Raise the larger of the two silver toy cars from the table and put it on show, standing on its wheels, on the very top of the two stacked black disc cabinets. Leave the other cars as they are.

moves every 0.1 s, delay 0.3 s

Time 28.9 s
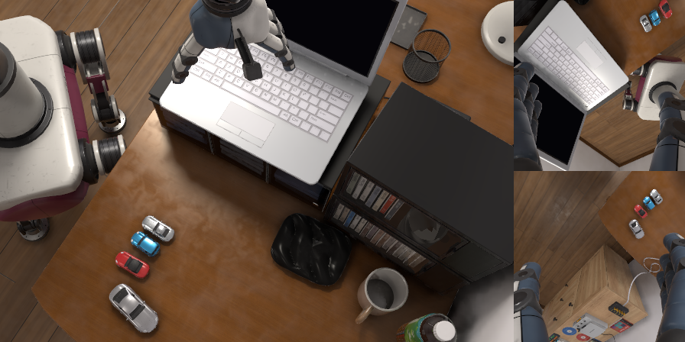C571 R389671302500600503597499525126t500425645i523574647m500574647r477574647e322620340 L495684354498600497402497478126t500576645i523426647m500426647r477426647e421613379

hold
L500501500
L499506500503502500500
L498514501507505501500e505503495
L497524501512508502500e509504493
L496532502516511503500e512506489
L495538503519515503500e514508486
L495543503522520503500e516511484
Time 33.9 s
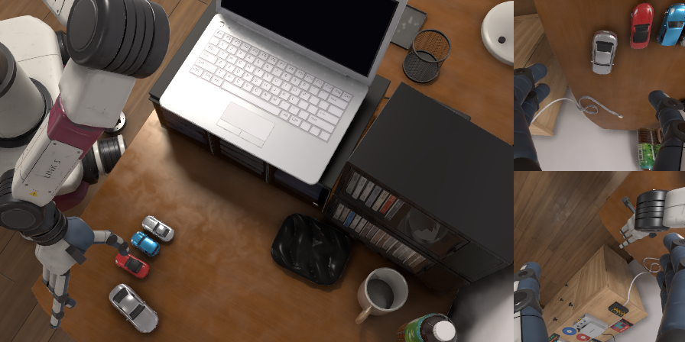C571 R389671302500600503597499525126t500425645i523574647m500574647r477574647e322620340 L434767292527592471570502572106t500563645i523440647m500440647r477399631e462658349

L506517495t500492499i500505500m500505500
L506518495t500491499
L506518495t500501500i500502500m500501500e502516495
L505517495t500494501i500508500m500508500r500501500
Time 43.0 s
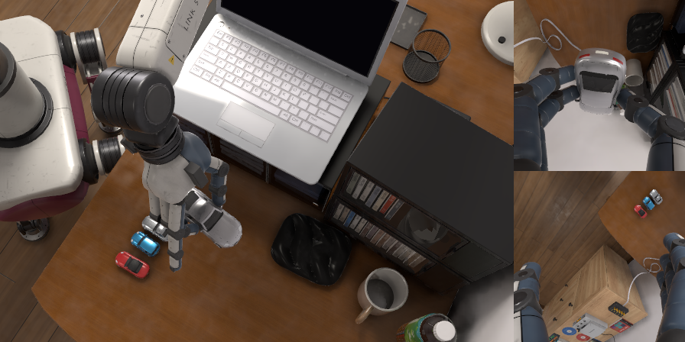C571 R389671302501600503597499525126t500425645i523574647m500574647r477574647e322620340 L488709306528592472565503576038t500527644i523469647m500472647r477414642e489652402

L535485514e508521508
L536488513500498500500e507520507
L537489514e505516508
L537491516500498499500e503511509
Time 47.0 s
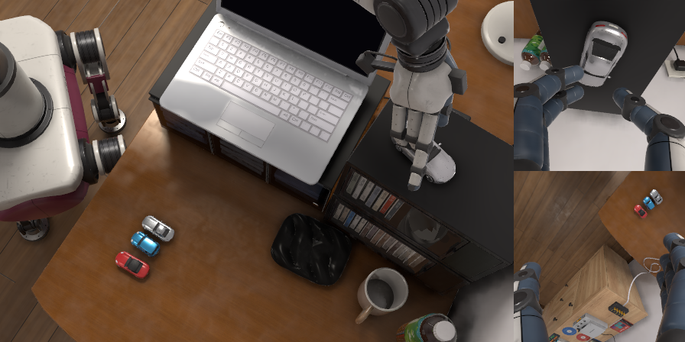C571 R389671302500600503597499525126t500425645i523574647m500574647r477574647e322620340 L569700333531592474560502580039t500528646i523471647m500471647r477400632e496670406

L488487503t500524500i500478500m500479500
L485486503t500516500i500486500
L482485504i500493500m500492500
L479485504t500505499
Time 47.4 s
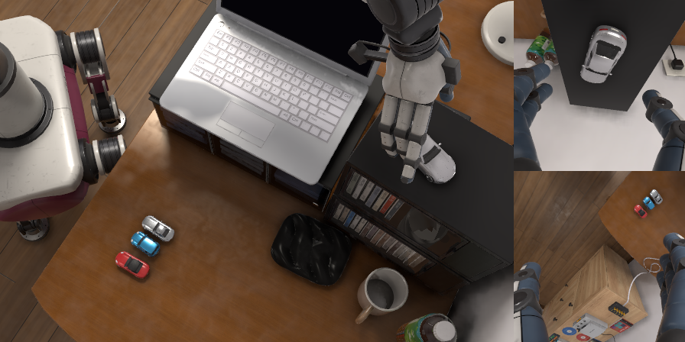C571 R389671302500600503597499525126t500425645i523574647m500574647r477574647e322620340 L565695335531591474560502580107t500562646i523437647m500437647r477400632e496669409

L476485503t500503499i500499500e501507509
L474487503e502508507
L473488503e502507505
L471489503e501507507
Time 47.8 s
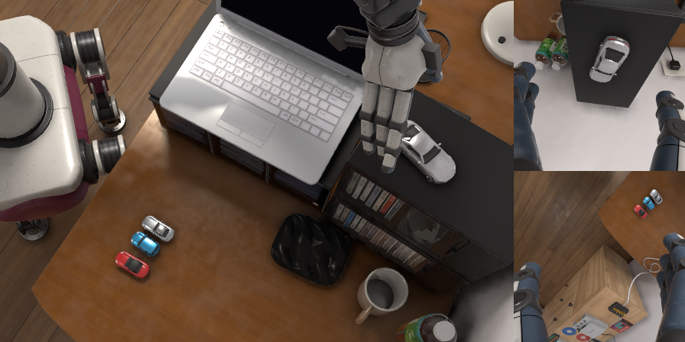C571 R389671302500600503597499525126t500425645i523574647m500574647r477574647e322620340 L557689336531591474559502580126t500574645i523426647m500426647r477400632e496669413

L470490503
L470491503
L469492502
L470494501e501504501
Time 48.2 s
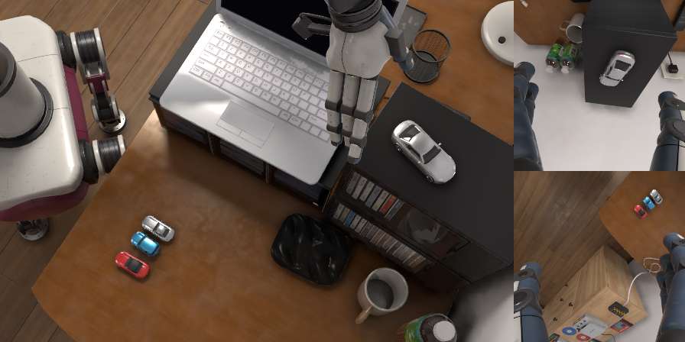C571 R389671302500600503597499525126t500425645i523574647m500574647r477574647e322620340 L545684337532591474559502580126t500576645i523426647m500426647r477400632e497673416

L471495501
L475497501
L479497501
L484498500
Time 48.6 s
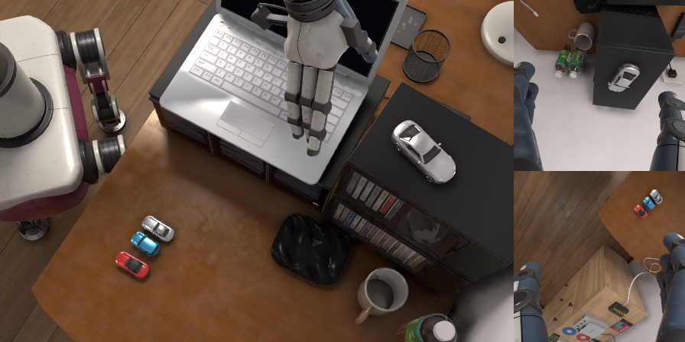C571 R389671302500600503597499525126t500425645i523574647m500574647r477574647e322620340 L532680338532591474559502580126t500576645i523426647m500426647r477400632e497674419

L489498500
L494499500
hold
hold
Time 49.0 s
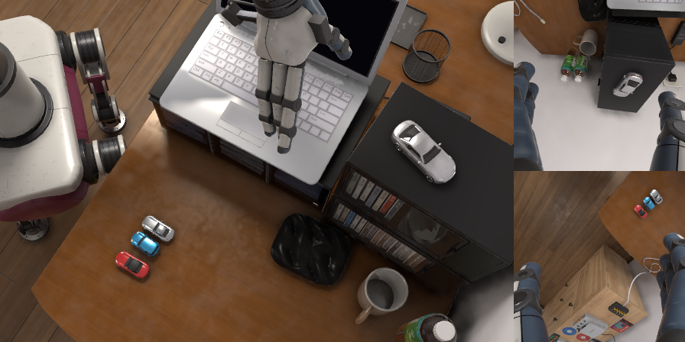C571 R389671302500600503597499525126t500425645i523574647m500574647r477574647e322620340 L524679339531591474559502580126t500576645i523426647m500426647r477400632e497675419

hold
hold
hold
hold
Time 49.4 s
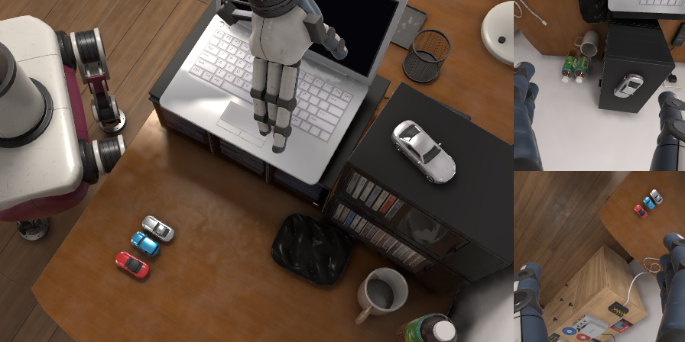C571 R389671302500600503597499525126t500425645i523574647m500574647r477574647e322620340 L523679339531592474560502580126t500576645i523426647m500426647r477400632e497674419

hold
hold
hold
hold
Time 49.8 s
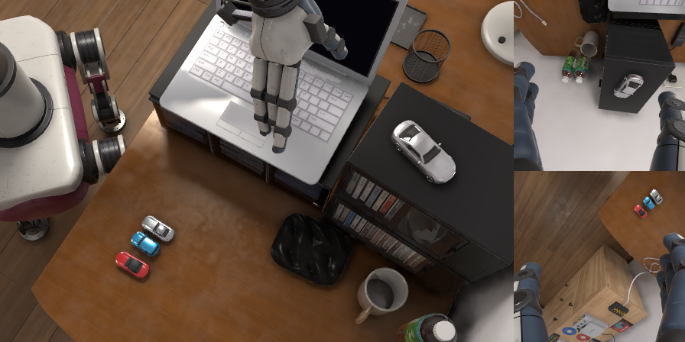C571 R389671302500600503597499525126t500425645i523574647m500574647r477574647e322620340 L523679339531592474560502580126t500576645i523426647m500426647r477400632e497674419

done
